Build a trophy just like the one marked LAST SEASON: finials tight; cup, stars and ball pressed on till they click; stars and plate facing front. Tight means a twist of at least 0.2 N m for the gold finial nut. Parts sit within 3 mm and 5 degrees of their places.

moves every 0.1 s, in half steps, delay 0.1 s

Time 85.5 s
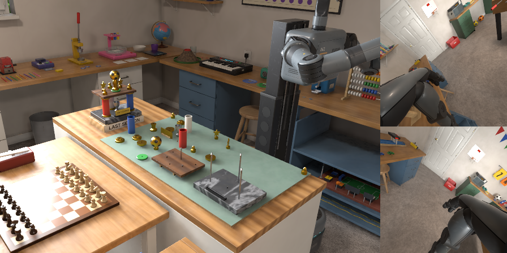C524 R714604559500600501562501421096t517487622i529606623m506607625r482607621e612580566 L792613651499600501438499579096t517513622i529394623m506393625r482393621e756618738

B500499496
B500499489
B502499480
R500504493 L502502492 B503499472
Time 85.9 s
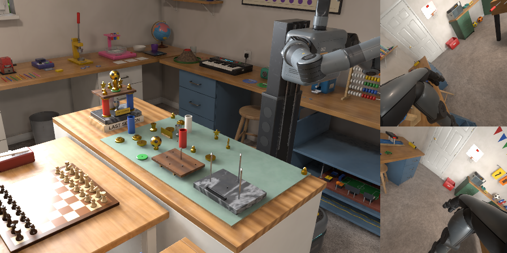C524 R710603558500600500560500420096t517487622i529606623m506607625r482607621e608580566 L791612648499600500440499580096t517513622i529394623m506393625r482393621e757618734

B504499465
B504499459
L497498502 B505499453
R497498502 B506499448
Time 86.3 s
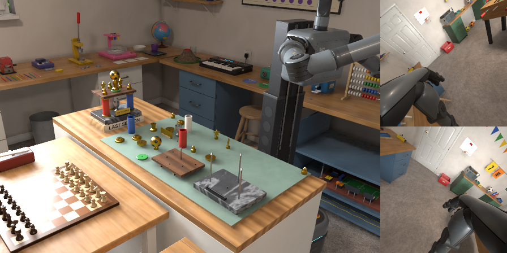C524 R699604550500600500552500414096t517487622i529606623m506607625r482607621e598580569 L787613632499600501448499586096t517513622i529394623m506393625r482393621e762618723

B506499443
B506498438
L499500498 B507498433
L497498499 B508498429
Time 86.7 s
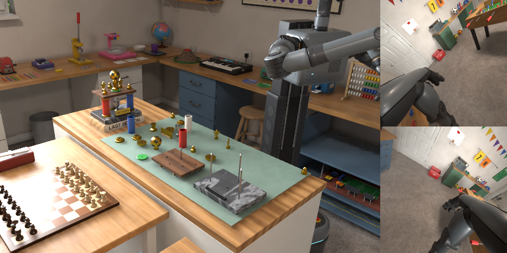C524 R675604541500600500536500407096t517487622i529606623m506607625r482607621e579580577 L777613606500600501464499593096t517513622i529394623m506393625r482393621e767618700

B508498427
R497500499 B508498424
B508498422
R498498501 B508498420
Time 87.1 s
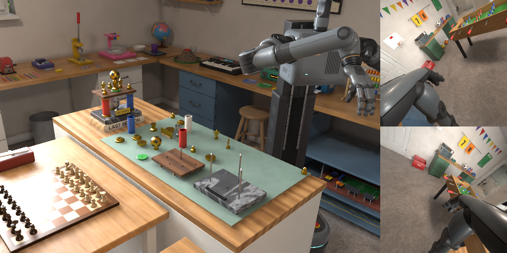C524 R637604535500600500511500401096t517487622i529606623m506607625r482607621e552580597 L752613571500600501490499599096t517513622i529394623m506393625r482393621e768618660

B508498419
B508498418
B509498419
B508498420
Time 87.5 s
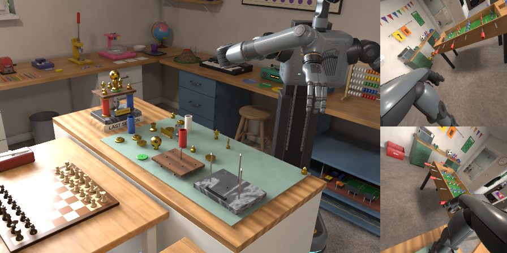C524 R605604538500600500488500401096t517487622i529606623m506607625r482607621e537580614 L725613547500600501512499599096t517513622i529394623m506393625r482393621e761618635

B508498421
B508498422
B507498425
B506498429
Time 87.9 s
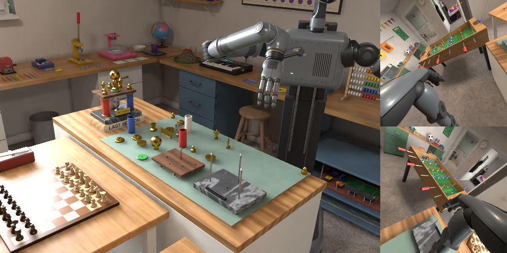C524 R571604549500600500464500407096t517487622i529606623m506607625r482607621e524580639 L689613528500600501536499593096t517513622i529394623m506393625r482393621e746618604

B506498432
B506498435
B506498440
R502500499 B505498446
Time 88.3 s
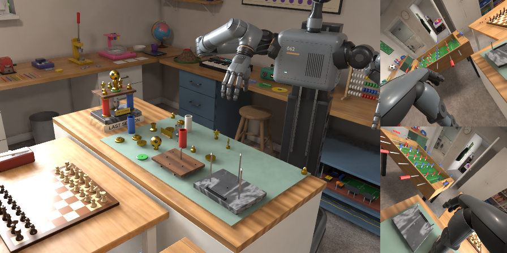C524 R544604565500600500445500416096t517487622i529606623m506607625r482607621e518580663 L656613520501600501555499584096t517513622i529394623m506393625r482393621e728618582

B504498452
L503500501 B504498457
B503498462
B502498469
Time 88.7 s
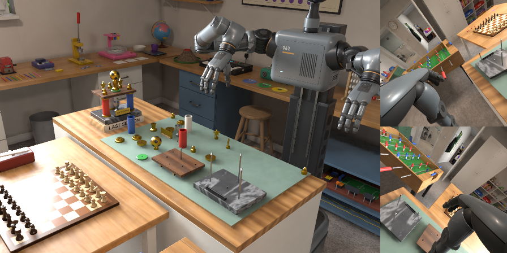C524 R528604580500600500433500426096t517487622i529606623m506607625r482607621e517580681 L631613518501600501567499574096t517513622i529394623m506393625r482393621e711618568

L503500501 B501498475
B501498481
B501498488
R503500498 B502498495
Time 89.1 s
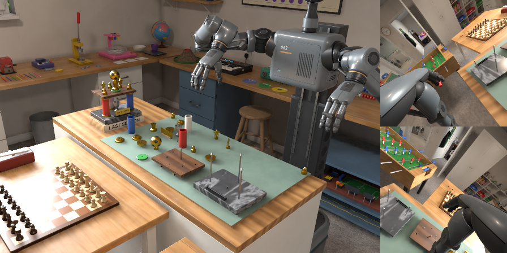C524 R520604589500600500427500431096t517487622i529606623m506607625r482607621e517580690 L619613519501600501573499568096t517513622i529394623m506393625r482393621e702618562

L502500499 B511498500
B523498501
B528498507
B522499514
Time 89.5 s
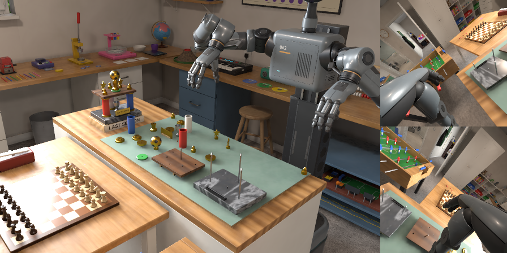C524 R514603588500600500425499433096t517487622i529606623m506607625r482607621e512580688 L611612516500600500575500566096t517513622i529394623m506393625r482393621e693618556

hold
hold
hold
hold
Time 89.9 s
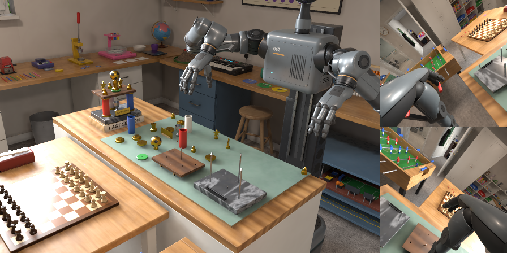C524 R512605579501600501428501431096t517487622i529606623m506607625r482607621e509580682 L610613510501600501573498569096t517513622i529394623m506393625r482393621e695618556

hold
hold
hold
hold
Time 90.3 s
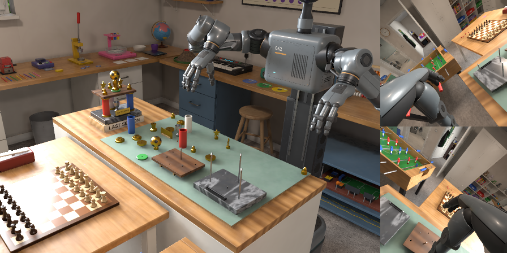C524 R512604582500600500427500432096t517487622i529606623m506607625r482607621e510580683 L610613512501600501573499568096t517513622i529394623m506393625r482393621e694618556

hold
hold
R497502499 B500500500
R499504496498500497500
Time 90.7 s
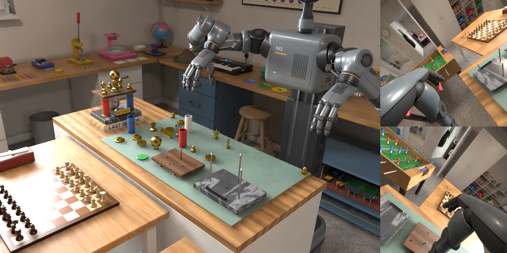C524 R513603582500600500427500432096t517487622i529606623m506607625r482607621e510580683 L611612512500600501573499568096t517513622i529394623m506393625r482393621e694618556

R508506490496500493500
R521506484489502488500e500504500
R530508480485504481500e499500506
R536510474482504476500e499502506
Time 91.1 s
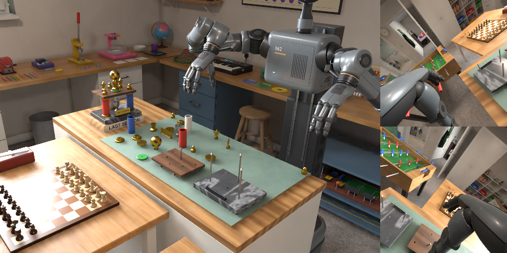C524 R515605579506600496427501432096t517487622i529606623m506607625r482607621e510581683 L610613512501600501573499568096t517513622i529394623m506393625r482393621e694618555

R543512467479506468500e499506503
R551510461476510461500e499508503
R560506460472512451500e501510504
R564500460470516443500e500510507
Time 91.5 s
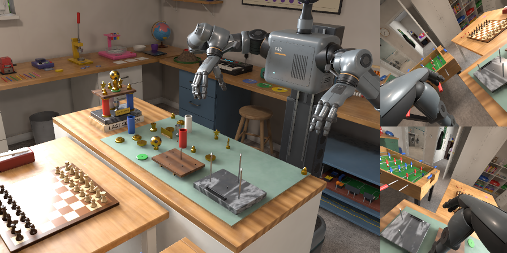C524 R527607570532592477424510436096t517487622i529606623m506607625r482607621e510583683 L610613512501600501573499568096t517513622i529394623m506393625r482393621e694618555

R564494460471520435500e501514504
R563486461472524425500e502518503
R557476460474528417500e502516506
R547470462475532408500e502514506
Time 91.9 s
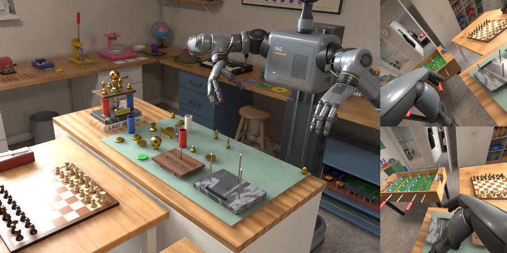C524 R543604560566558452426537443096t517487622i529606623m506607625r482607621e510586684 L610613512501600501573499568096t517513622i529394623m506393625r482393621e694618556

R531462463477538400500e502514506
R510458465481542392500e502516506
R489456469483542387500e503520508
R466452474483544380500e503520508
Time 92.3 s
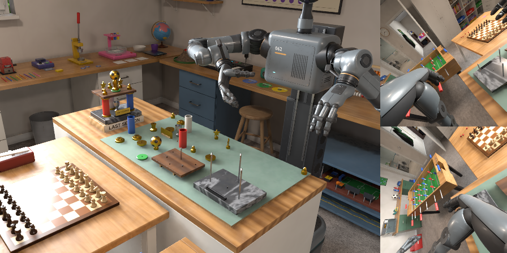C524 R548594552571502430451572452096t517487622i529606623m506607625r482607621e510588685 L611613512501600501573499568096t517513622i529394623m506393625r482393621e694618555

R447444482481544373500e504526509
R431432493478542368500e506530508
R418424506475540368500
R410434519474538373500
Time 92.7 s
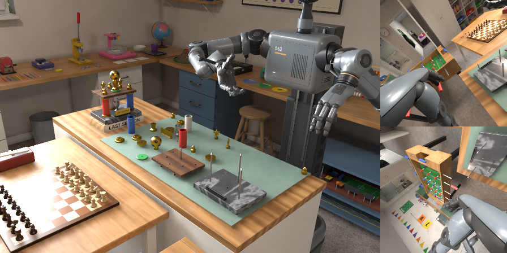C524 R536579548516445418514583446096t517487622i529606623m506607625r482607621e511593686 L610613512501600501573499568096t517513622i529394623m506393625r482393621e694618555

R403454531475538380500e511544509
R400486537479538382500
R402522541486536385500
R414552545494536389500e512536511
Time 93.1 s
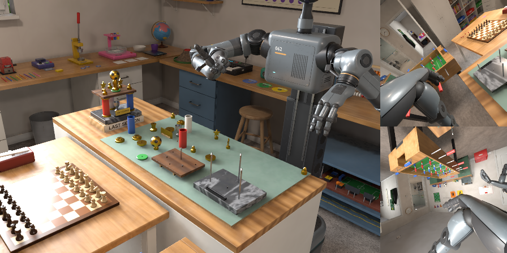C524 R512570554441453434555536425096t517487622i529606623m506607625r482607621e513600689 L611613512501600501573499568096t517513622i529394623m506393625r482393621e694618556

R433576547499536393500e514538510
R456594549505534398500e514534510
R475602550510532402500
R490606550510532407500
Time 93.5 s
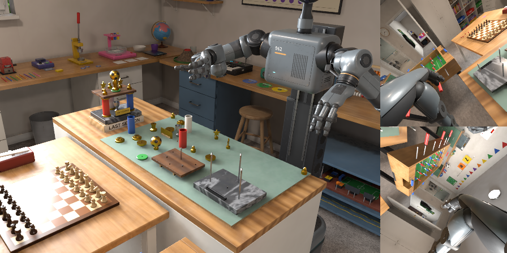C524 R495587565412516455544492411096t517487622i529606623m506607625r482607621e515607691 L610613512501600501573499568096t517513622i529394623m506393625r482393621e694618556

R498604547511532411500e506512513
R503596544511532416500e500498514
R503584541508536422500e497492514
R503572537506538429500e497490514
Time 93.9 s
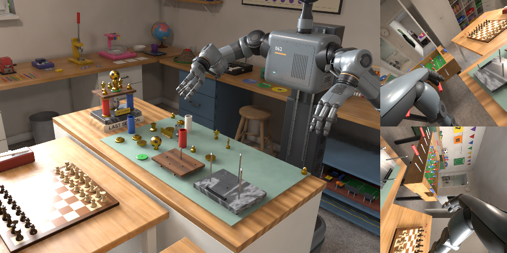C524 R495615577441578480506480402096t517487622i529606623m506607625r482607621e517609695 L610613512501600501573499568096t517513622i529394623m506393625r482393621e694618555

R502558532507536438500e496488512
R500544529506534448500e496486508
R501534523505530456500e496488508
R502528521503526465500e497490507
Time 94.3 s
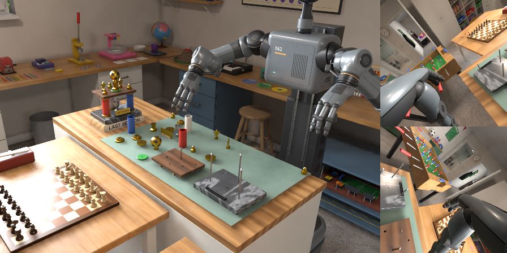C524 R497627584474596494475488404096t517487622i529606623m506607625r482607621e516607697 L610613512501600501573499568096t517513622i529394623m506393625r482393621e694618555

R502520518504522473500e497490507
R502514513503518479500e498492504
R501510509502512484500e499496503
R501506504502508492500e499498503
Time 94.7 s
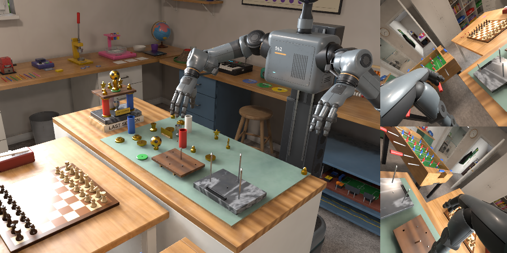C524 R498632587496600499457498410096t517487622i529606623m506607625r482607621e516606699 L610613512501600501573499568096t517513622i529394623m506393625r482393621e694618555

hold
hold
hold
Rm500499500
Rm500485500r501492501
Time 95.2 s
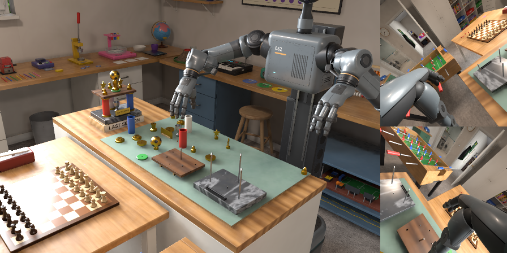C524 R498633588500600500454500411096t517487622i529606623m506607625r482607621e515605699 L610613512501600501573499568096t517513622i529394623m506393625r482393621e694618555

Rm500453486r503463497
Ri500499500m500445466r505438472
Rm500459455r504448451
Rm500483466r501474456
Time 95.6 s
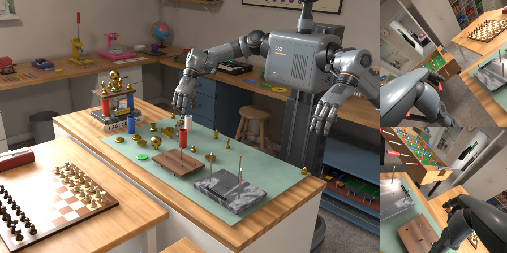C524 R498633588500600500454500411075t517487622i529605624m506553600r487553605e515605699 L610613512501600501573499568096t517513622i529394623m506393625r482393621e694618555

hold
Rr500498493
Rm500500498r500500495
R499502506500498500500t500505502i499490502m500500499r500501496
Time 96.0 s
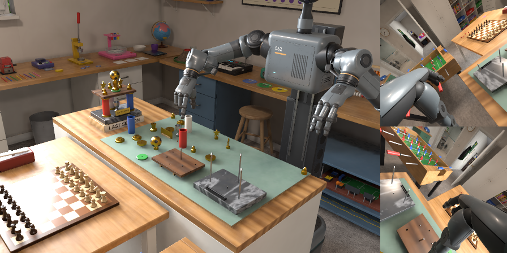C524 R498633588500600500454500411071t517487622i529605624m506544576r487539571e515605699 L610613512501600501573499568096t517513622i529394623m506393625r482393621e694618555

R498504516500494500500t500511502i499484500r500501497
R497510535499488498500t500511501i499485497
R495518558499482496500t500510500i499489491
R494524578498476494500t500509495i500495493
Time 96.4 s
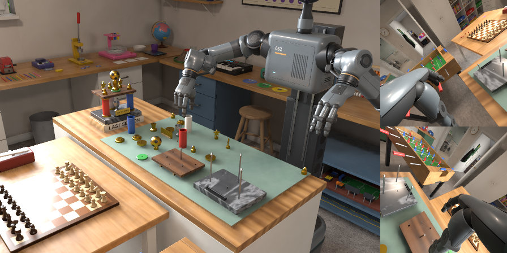C524 R498635593501600500460500408051t517498624i527587622m506544575r487540567e516605703 L611613511501600501573499568096t517513622i529394623m506393625r482393621e694618555

R493530591498470494500t500511489i500496494
R491534599500466493500t500514497i499492499m500500499r500500499
R491534602502466492500t500498501i500499498m500499500r500500499
R491532602502466492500t500499498m500500501r500500501
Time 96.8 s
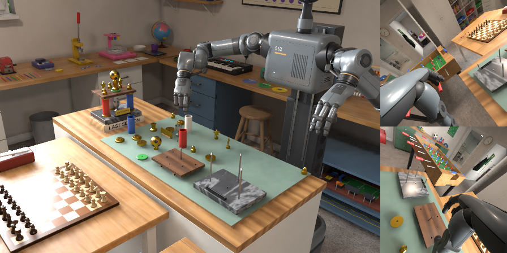C524 R496642614505600499482500402033t517512618i527579616m506544574r487540566e522599722 L610612512501600501573499568096t517513622i529394623m506393625r482393621e694618555

R490532600501466490500t500504497i500497499m500500499r500500499
R490534600501466490500t501518496i499486498m500500497r500500497
R491534602502466492500t500500498i500500499m500501500r500500501
R491532602503466493500t500502500i500498499m500500499r500500499
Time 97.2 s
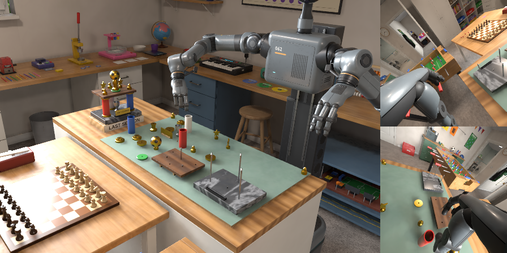C524 R494649637511599501507500400022t518520615i526572614m506544573r487540565e529590735 L610613512501600501573499568096t517513622i529394623m506393625r482393621e694618555

R491532602504466492500t500491498i501509501m500500502r500500502
R491534602503466491500t500494498
R490534600503466491500
R491534602504466492500i500502500
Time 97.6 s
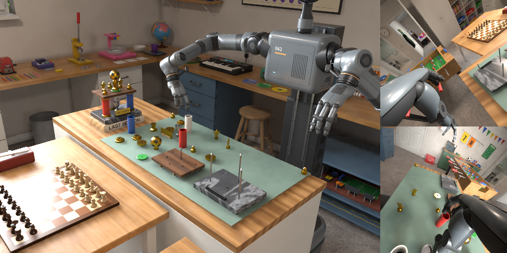C524 R492656659515599506532501405034t517512613i527581614m506544575r487540567e533590741 L611613512501600501573499568096t517513622i529394623m506393625r482393621e694618556

R491534602506466494500
R491534602506466494500
R490536600506466494500
R491544595506468494500
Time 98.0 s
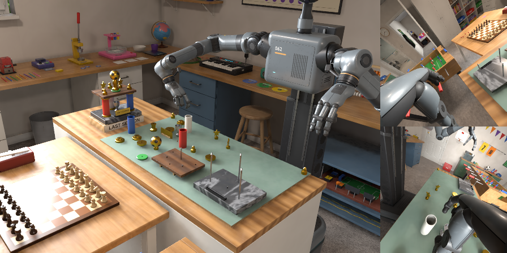C524 R490665684516598513558501418036t517510613i527582614m506544575r487540567e536593742 L611613512501600501573499568096t517513622i529394623m506393625r482393621e694618555

R494552588507470496500
R495564575507474496500
R493574562505480497500
R497574545503486498500
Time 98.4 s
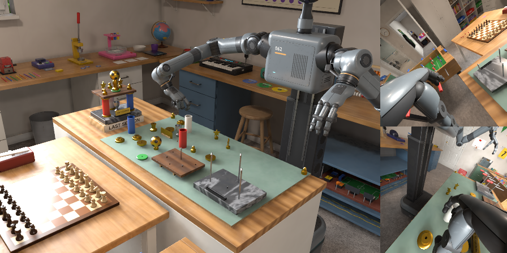C524 R489677700516597518571501430036t517510613i527582614m506544575r487540567e535597741 L610613512501600501573499568096t517513622i529394623m506393625r482393621e694618555

R498562530503490498500
R499542517504494499500
R500522507
R501510502501498502500
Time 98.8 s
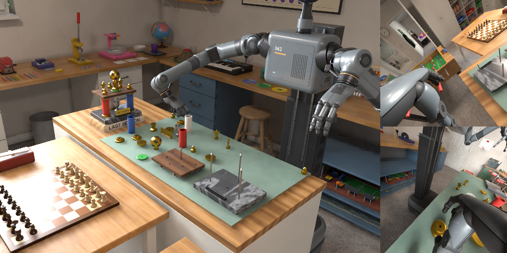C524 R489689706516596521576502435036t517510613i527582614m506544575r487540567e534605737 L610613512501600501573499568096t517513622i529394623m506393625r482393621e694618555

hold
hold
hold
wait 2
R501506497
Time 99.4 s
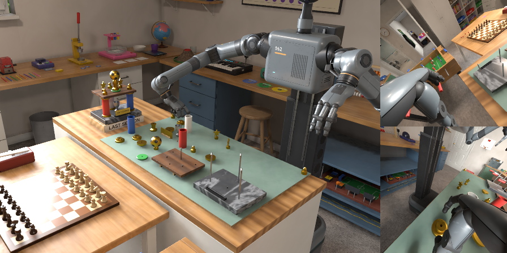C524 R489689706515596521576502435036t517510613i527582614m506544575r487540567e534606736 L610613512501600501573499568096t517513622i529394623m506393625r482393621e694618555

R502514496
R503524493498502501500
R503532493
R502532496
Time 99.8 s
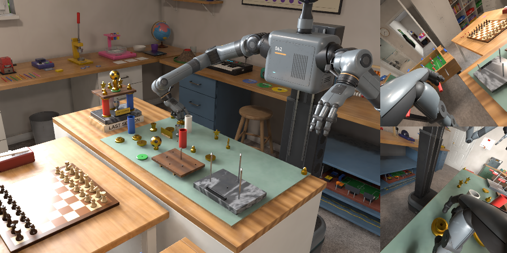C524 R489693704515597521576502435036t517510613i527582614m506544575r487540567e535607736 L610613512501600501573499568096t517513622i529394623m506393625r482393621e694618555

R501524497
R501514497e496502493
Rt500503496i500497496
R498502501t500505495i500495495
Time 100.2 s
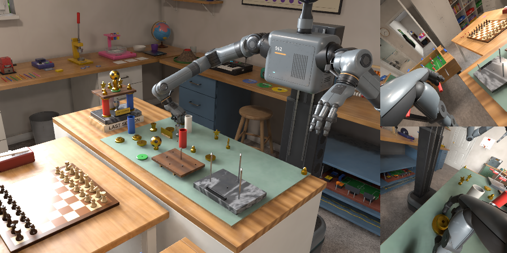C524 R490698704515597521576502435036t517511613i527582614m506544575r487540567e534610733 L610613512501600501573499568096t517513622i529394623m506393625r482393621e694618555

R500504500t500505496
R500506500t500505498i500496498
R500506500t500504499i500496499
Rt500505500i500495500
